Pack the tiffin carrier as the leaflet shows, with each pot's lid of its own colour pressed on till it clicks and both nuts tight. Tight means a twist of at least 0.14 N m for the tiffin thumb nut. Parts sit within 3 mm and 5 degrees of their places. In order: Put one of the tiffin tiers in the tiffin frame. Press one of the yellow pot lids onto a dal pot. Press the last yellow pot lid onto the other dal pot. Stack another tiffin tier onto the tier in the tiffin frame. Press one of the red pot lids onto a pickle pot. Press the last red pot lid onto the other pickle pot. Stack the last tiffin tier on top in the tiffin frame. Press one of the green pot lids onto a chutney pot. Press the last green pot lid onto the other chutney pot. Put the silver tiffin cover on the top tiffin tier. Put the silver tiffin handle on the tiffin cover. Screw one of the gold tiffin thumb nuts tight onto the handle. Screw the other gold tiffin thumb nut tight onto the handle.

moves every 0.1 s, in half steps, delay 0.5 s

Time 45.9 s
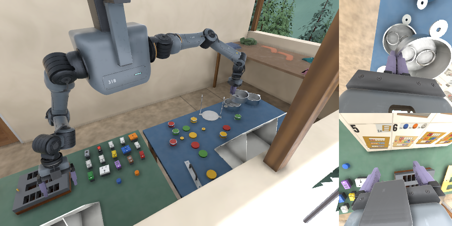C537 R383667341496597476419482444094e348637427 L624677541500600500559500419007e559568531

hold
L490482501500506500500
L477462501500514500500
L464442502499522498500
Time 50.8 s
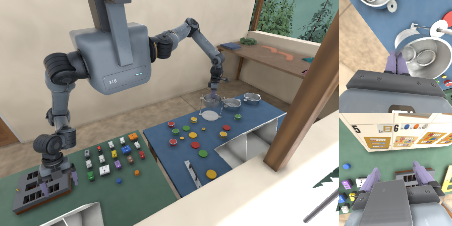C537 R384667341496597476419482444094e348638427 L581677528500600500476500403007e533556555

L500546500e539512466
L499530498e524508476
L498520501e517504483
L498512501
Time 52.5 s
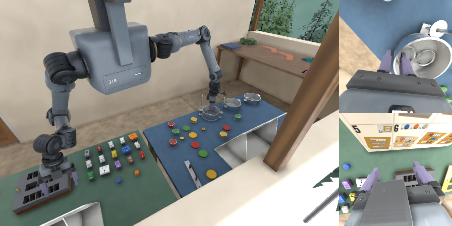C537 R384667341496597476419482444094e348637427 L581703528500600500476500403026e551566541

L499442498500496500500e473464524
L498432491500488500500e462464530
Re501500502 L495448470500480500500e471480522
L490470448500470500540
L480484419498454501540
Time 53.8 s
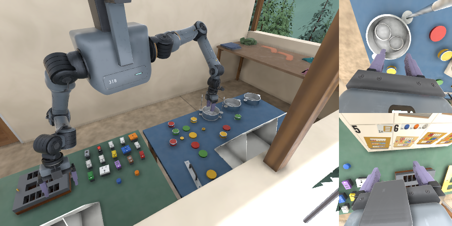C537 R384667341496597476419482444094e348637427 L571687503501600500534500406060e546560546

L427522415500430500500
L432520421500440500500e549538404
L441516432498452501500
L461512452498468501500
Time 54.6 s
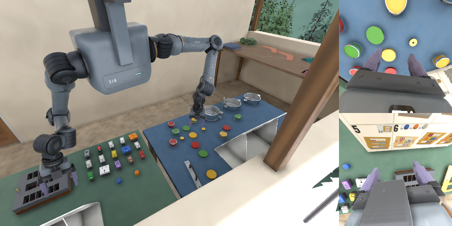C537 R384667341496597476419482444094e348637427 L540695462501600500600499492072e569577513

hold
hold
L500508500
L500518500
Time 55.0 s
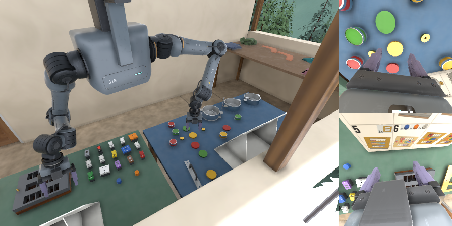C537 R384667341496597476419482444094e349637427 L536696458500600500600500500072e570579507

L498534501499498498500
L498546501
L500544500500500500500
L502536499
L500526500
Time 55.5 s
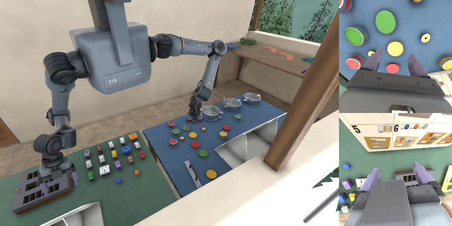C537 R384667341496597476419482444094e349637427 L536697458500600500600500500072e570580506

L500516500
L500508500
hold
L500500500
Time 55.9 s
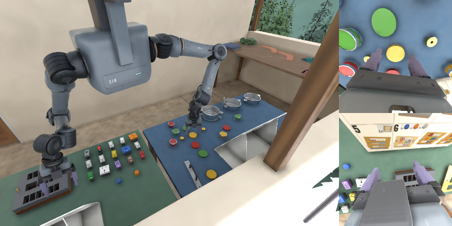C537 R384667341496597476419482444094e348637427 L536706458500600500600500500072e570584503

L500500500500500500460
L500500500500500500460
L500500500500500500460
L500500500500500500460
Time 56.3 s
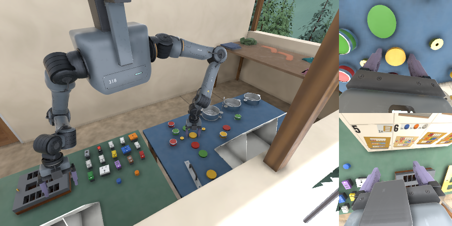C537 R384667341496597476419482444094e348637427 L536710458500600500600500500072e570587501

L500500500500500500460
L500500500500500500490
L500500500500500500490
L500500500500500500490
hold
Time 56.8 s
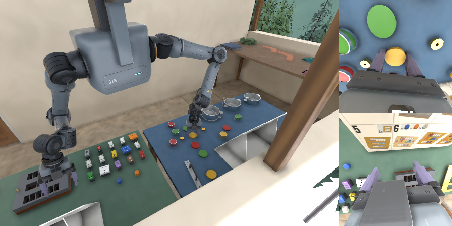C537 R384667341496597476419482444094e349637427 L536710458500600500600500500053e570587501

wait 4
L500480500e502488506
L500460503e503474516
L503458516
L508466533
L511470562
L515470585
L520470596
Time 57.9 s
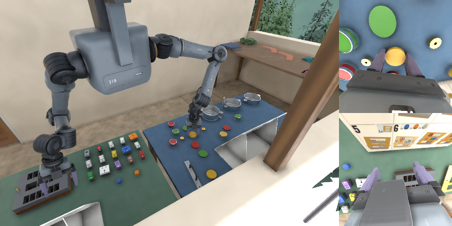C537 R384667341496597476419482444094e348637427 L536707458500600500600500500053e570586502

L520470591
L515476566
L510486542
L506494519
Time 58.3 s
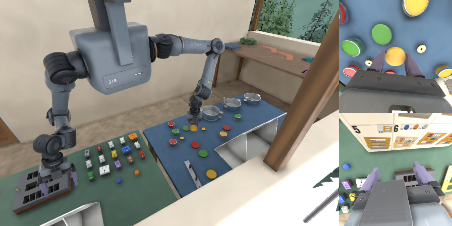C537 R384667341496597476419482444094e349637427 L538699469500600500600500500053e568578513

hold
hold
hold
L500504513
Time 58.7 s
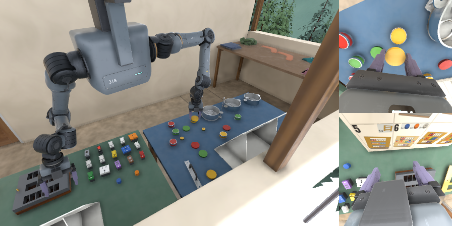C537 R384667341496597476419482444094e349637427 L542693487500600500600500500053e556567536

L499510527
L497522539
L497532545
L498534528e515506487
L499534508
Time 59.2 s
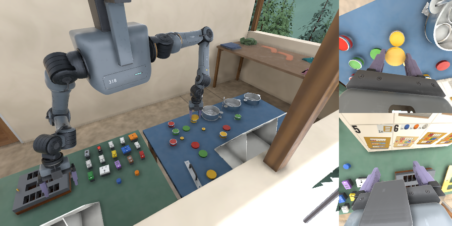C537 R384667341496597476419482444094e348637427 L542693487500600500600500500053e555567537

L500526500
L502516499
L498512501
L500510500
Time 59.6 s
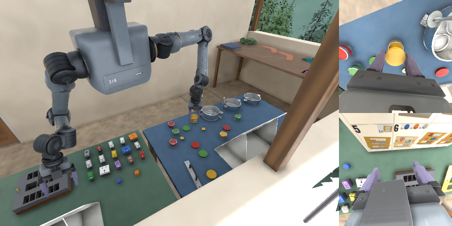C537 R384667341496597476419482444094e348637427 L542698496500600500600500501053e555566537

L500506500
hold
hold
L500486500
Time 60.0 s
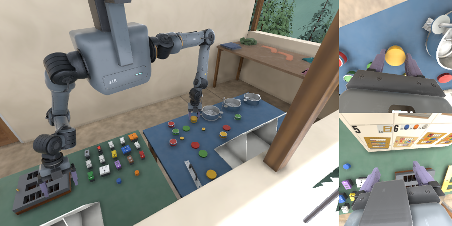C537 R384667341496597476419482444094e348637427 L542703496500600500600500500053e558569534

L501466502
L511446504500504500500
L524436506500508500500
L546434513500512500500
L565440518500518500500
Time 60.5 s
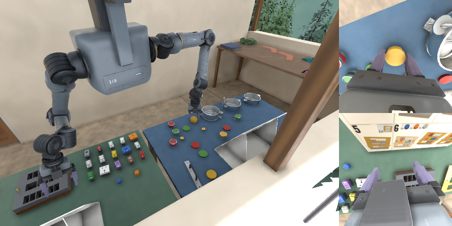C537 R384667341496597476419482444094e348637427 L542704496500600500600500500053e558569534

L579456521500520500500
L586474526500518500500e485492510
L586498526500518500500e502508499
L579516524500516500500
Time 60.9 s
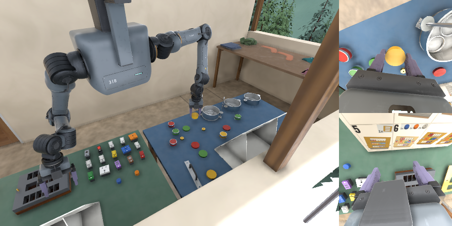C537 R384667341496597476419482444094e348637427 L546691497500600500600500496053e549559543

L561518519502510499500
L537512513502506499500
L517506507
L504502502
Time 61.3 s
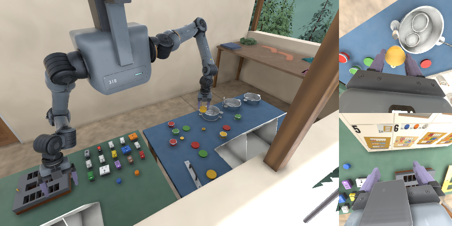C537 R384667341496597476419482444094e348638426 L564683503500600500598500482053e546556546

hold
hold
L500500500
L500506500
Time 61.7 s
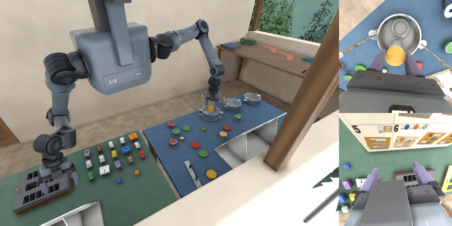C537 R384667341496597476419482444094e348638427 L575686506500600500597500474053e549558544

L500518500
L502536499
L503552500500498500500
L500552500
L498538501
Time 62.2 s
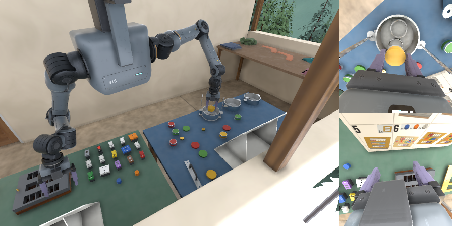C537 R384667341496597476419482444094e348638427 L575687506500600500597500474053e549558543

L500526500
L500518500
L500510500
L500504500
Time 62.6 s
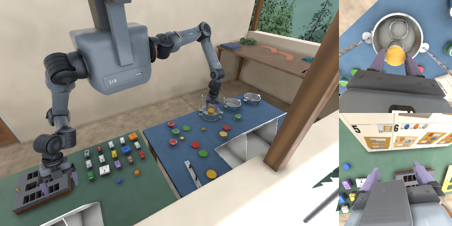C537 R384667341496597476419482444094e348638427 L576696506500600500597500475053e554563538

hold
hold
L500500500500500500514
L500500500500500500505
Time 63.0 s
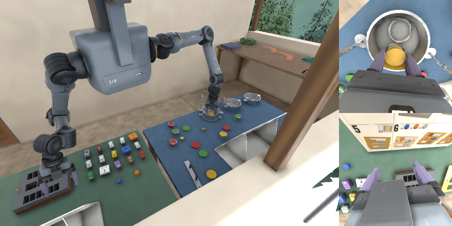C537 R384667341496597476419482444094e348637427 L575702506500600500597500475053e556566536

hold
hold
hold
hold
hold
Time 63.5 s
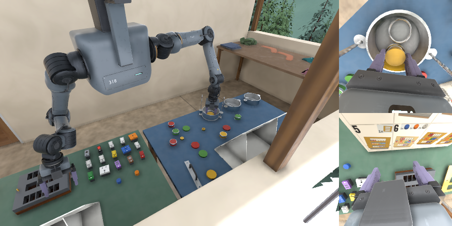C537 R384667341496597476419482444094e348638427 L575702506500600500597500475053e556566536

hold
L500480500
L500458500
L499450496
L494452484500502500500
L485464455
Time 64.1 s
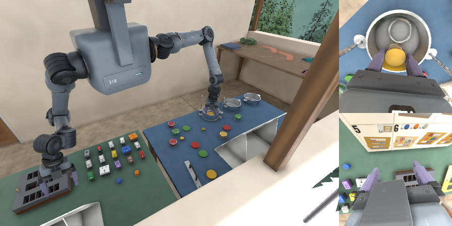C537 R384667341496597476419482444094e348638427 L575702506500600500597500475058e556566536

L475480429500504500514
L470492410
L467498401498504501500
L466500400498506501500
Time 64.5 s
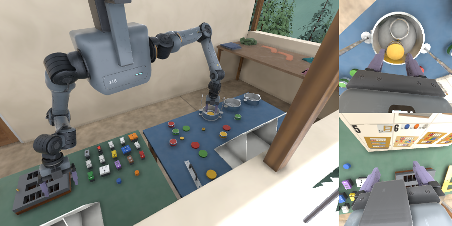C537 R384667341496597476419482444094e348638427 L575692505500600500597500475058e552560541

L467500401500506500500
L467502401501506502500
L466502400501508502500
L469502400500508500500e538534422
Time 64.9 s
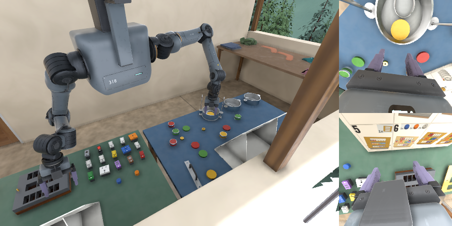C537 R384667341496597476419482444094e348637426 L569689486500600499596500472071e556564536

L470502401500506500500
L473502399500506500500
L473504399500508500500
L476506399500508500500
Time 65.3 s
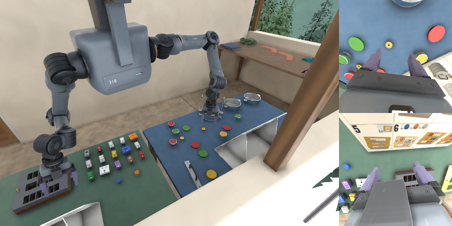C537 R384667341496597476419482444094e348637426 L561689464500600500594500467072e565574522

L478506398500506500500
L482506397500506500500
L485508397500506500500
L490508397500506500500e492516399
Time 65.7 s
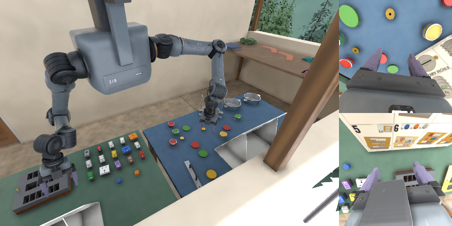C537 R384667341496597476419482444094e348637427 L555690441500600500592500462072e571581502

L493510397500508500500
L496510395499506498500
L498510396499504498500
L499512401500506500500
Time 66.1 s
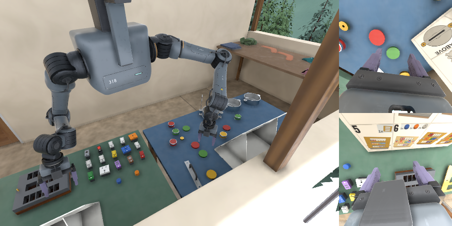C537 R384667341496597476419482444094e348637427 L551691418500600500590500457072e572588480

L500510408
L499506429500502500500
L502504456499502498500
L501502480
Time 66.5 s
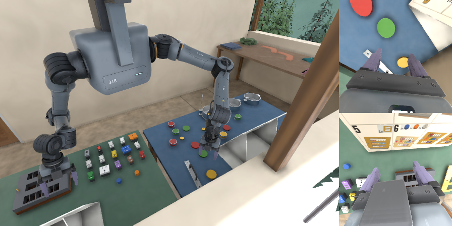C537 R384667341496597476419482444094e348637427 L550694395500600500588500453072e567591458

hold
L502500499
hold
L501502502
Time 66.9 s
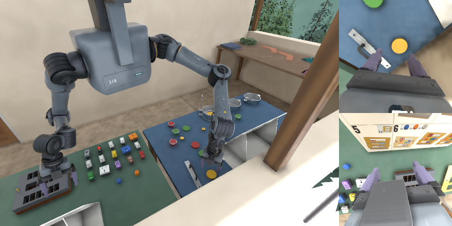C537 R384667341496597476419482444094e348637427 L549695379500600500587500451072e560593443

L505506506
L512514511
L515530511
L512546508
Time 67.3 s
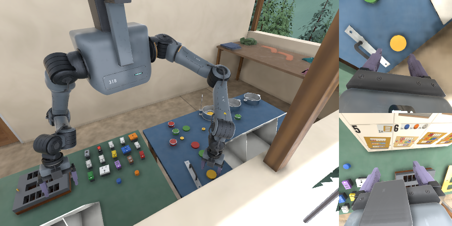C537 R384667341496597476419482444094e348637427 L550696378500600500587500451072e560593443

L507550505e487518491
L501542502
L500530500
L500520500
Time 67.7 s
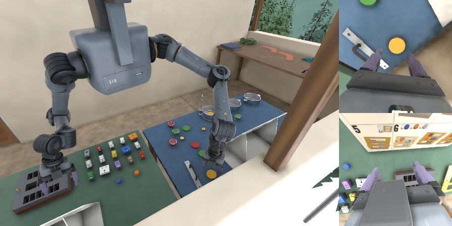C537 R384667341496597476419482444094e348637427 L552699380500600500587500451072e560595444

L502508499
hold
L500500500
L498500501500500500460
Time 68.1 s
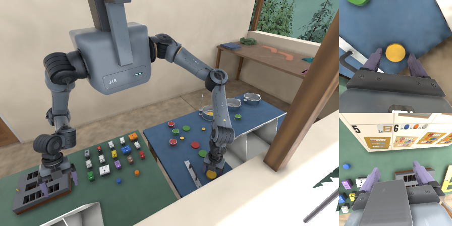C537 R384667341496597476419482444094e348637427 L553709380500600500587500451072e557599442

L498500501500500500460
L500500500500500500460
hold
hold
L500500500500500500460
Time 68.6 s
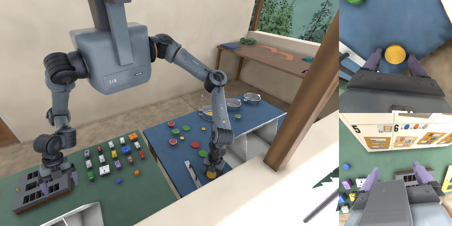C537 R384667341496597476419482444094e348637427 L553710380500600500587500451072e557599442

L500500500500500500490
L500500500500500500490
L500500500500500500490
hold
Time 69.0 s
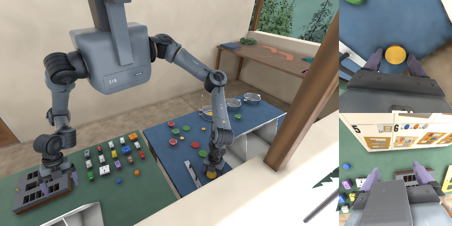C537 R384667341496597476419482444094e348637427 L553710380500600500587500451055e557599442

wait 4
L500480500
L501462504
L501454520
L495456544
L493460572
L492462592
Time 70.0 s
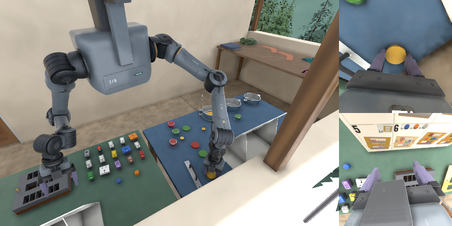C537 R384667341496597476419482444094e348637427 L553709380500600500587500451053e557599442

L495466602e537472592
L500470603e530470593
L510472603
L520478602
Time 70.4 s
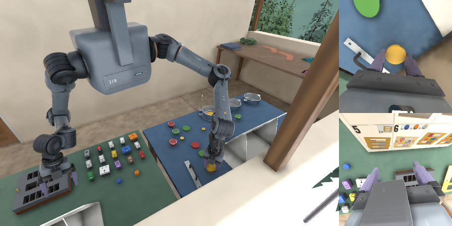C537 R384667341496597476419482444094e348637427 L552699387500600499587499451053e562595449

L537486598
L553494589
L570502577
L582510567
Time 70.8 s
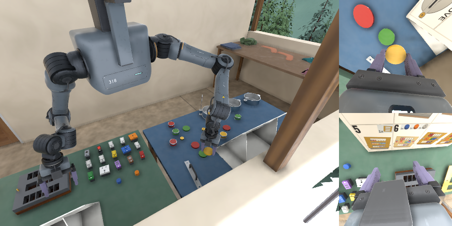C537 R384667341496597476419482444094e349637427 L552691413501600499587499451053e572587475

L587514557
L581514551
L562510539
L542506524e499492508
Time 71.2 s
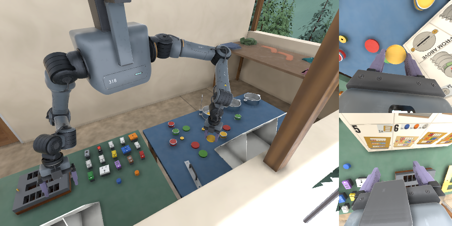C537 R384667341496597476419482444094e349637427 L561689431500600500587500451053e573583491

L520504511e502494499
hold
hold
L504504510
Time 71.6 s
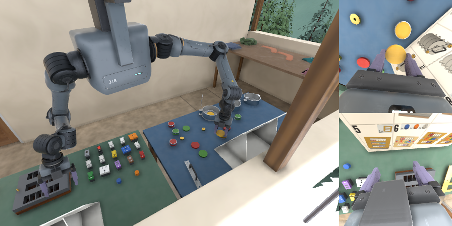C537 R384667341496597476419482444094e349637427 L581692444500600500587500451053e571580504

L511510522
L516522534
L516534537
L510536523
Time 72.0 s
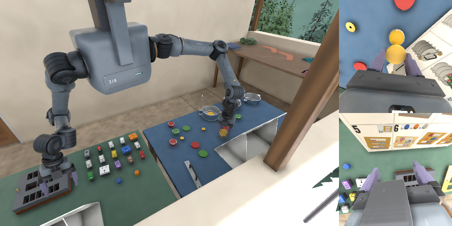C537 R384667341496597476419482444094e348637427 L583693445500600500587500451053e571579504

L504532507
L500524497
L500516500
L500512500
